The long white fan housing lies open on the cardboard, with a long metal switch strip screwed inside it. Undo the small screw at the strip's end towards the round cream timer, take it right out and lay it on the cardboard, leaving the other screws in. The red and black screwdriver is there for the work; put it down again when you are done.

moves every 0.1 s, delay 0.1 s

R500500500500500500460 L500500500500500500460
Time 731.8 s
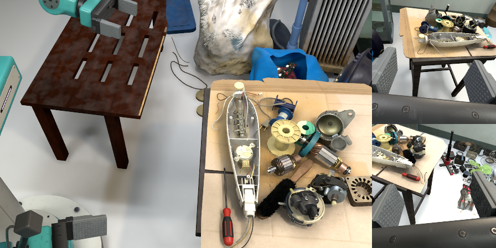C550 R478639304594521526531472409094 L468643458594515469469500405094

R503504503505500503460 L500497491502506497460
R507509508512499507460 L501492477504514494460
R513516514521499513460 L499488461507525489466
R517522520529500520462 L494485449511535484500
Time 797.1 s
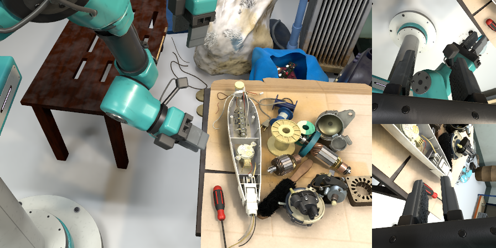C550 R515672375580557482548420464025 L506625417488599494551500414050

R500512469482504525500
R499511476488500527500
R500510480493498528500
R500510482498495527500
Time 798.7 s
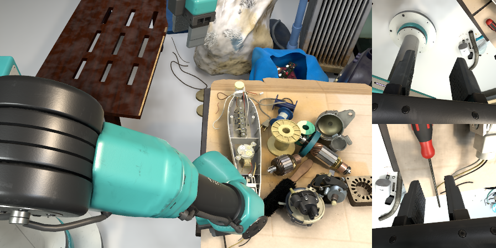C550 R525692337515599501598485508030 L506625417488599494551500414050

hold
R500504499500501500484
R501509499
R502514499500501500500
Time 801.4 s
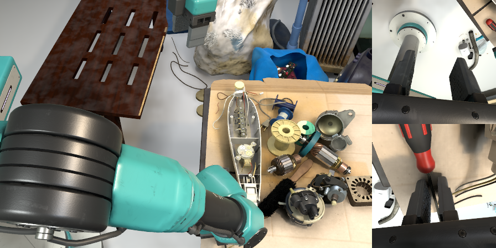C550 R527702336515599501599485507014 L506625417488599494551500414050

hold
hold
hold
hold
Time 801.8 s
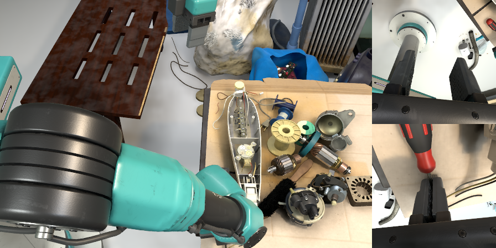C550 R527702336516599501598484506002 L506625417488599494551500414050

R499496501
R498490502
R498485503
R498481504
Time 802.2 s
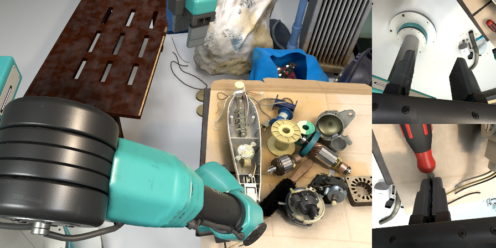C550 R526699337516599501598484506002 L506625417488599494551500414050

R497479505
R496479505
R498483504
R498489502
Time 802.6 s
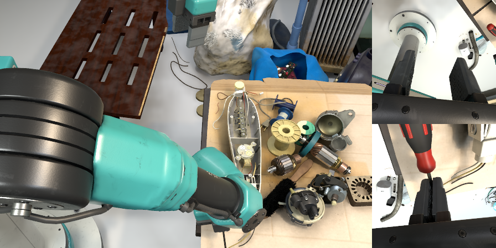C550 R525690339516599501598484506002 L506625417488599494551500414050

R499494501
hold
hold
hold
R494500509497503501500 L500500500500501500500
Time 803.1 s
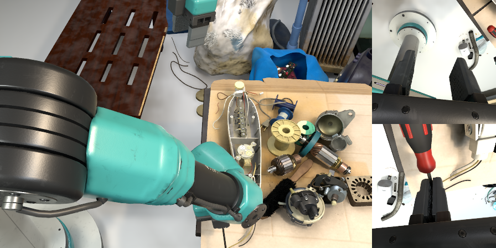C550 R524688339516599501598484506002 L506625417488599494551500414050

R487499519494506501500 L500500500500503500500
R482496527489510499500 L500500500500504500500
R481493530485513497500 L500500499499505500500
R483489529484513492500 L500500500499505499500
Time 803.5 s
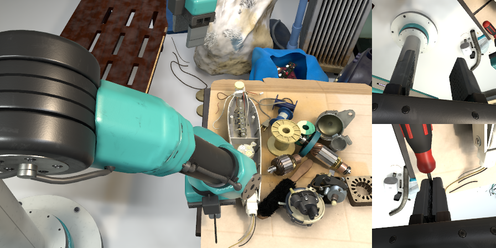C550 R520687346516598491599484499002 L506625417488599494548500412050

R487487526485513486500 L500500500500504499500
R491486524487513481500 L500500500500502500500
R494487521490511479500
R495487520495508475500
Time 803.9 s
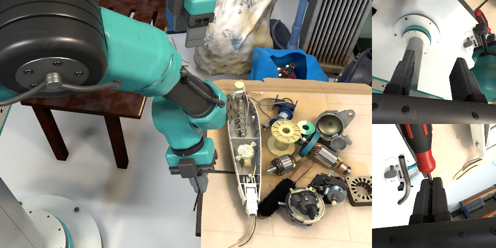C550 R514682357529589466592464485002 L506625417488599494542500409050

R496488520499506474500
R497489523505503473500
R498490526509500473500
R499489529514498474500
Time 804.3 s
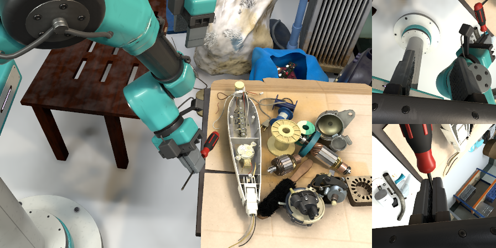C550 R512677366557572461570432477002 L506625417488599494542500409050

R500488532518496475500
R501489534523493477500
R503490534527491479500
R504490535531489483500
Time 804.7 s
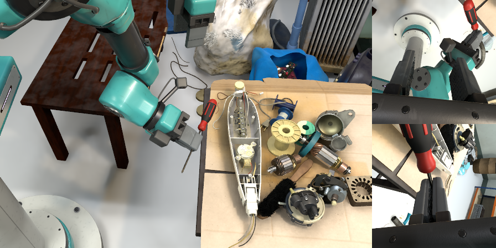C550 R512672380582554482543420459002 L506625417488599494543500409050

R503490536534486487500
R499491537538484491500
R495492539541481496500
R486493541543479503500
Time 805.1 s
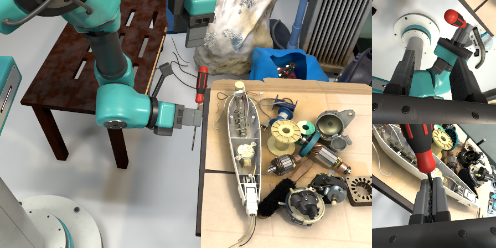C550 R513668396591535522540441430002 L506625417488599494542499409050

R479492540542477509500
R477493532534480511500
R480496522524485510500
R488498512513491506500
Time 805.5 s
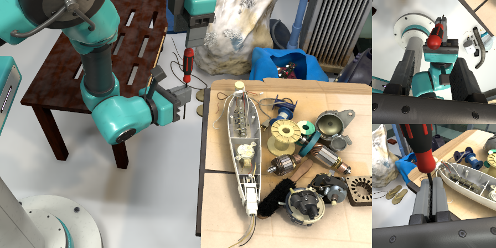C550 R506664413575517564566493425002 L506625417488599494542499409050

R496499503
R500500499501499500500
hold
hold
